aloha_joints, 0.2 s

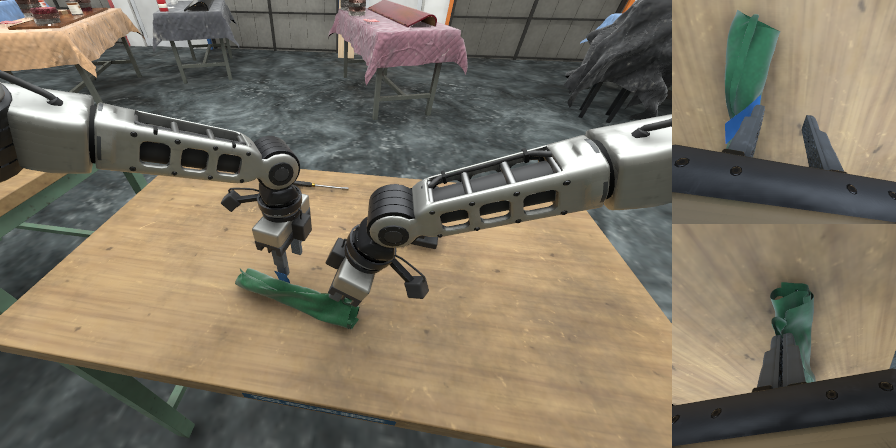R joints 96 20 -117 105 85 -45 12, 407 14 900, 10 33 -94, -96 28 0, 1. L joints 98 24 -118 88 99 -65 -48, 475 108 904, 0 0 -100, 95 -32 0, 44. Torso joints 445. Base. Camera 123 4 1324, 73 3 -68, 5 -100 0
[1.715, 0.421, -2.066, 1.541, 1.733, -1.142, -0.843, 0.40, 1.678, 0.357, -2.041, 1.826, 1.480, -0.783, 0.207, 0.01, 0.445, 0.000, 0.000, 0.000]

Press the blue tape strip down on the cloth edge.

[1.714, 0.421, -2.066, 1.548, 1.729, -1.140, -0.834, 0.40, 1.677, 0.357, -2.041, 1.826, 1.480, -0.783, 0.206, 0.03, 0.445, 0.000, 0.000, 0.000]
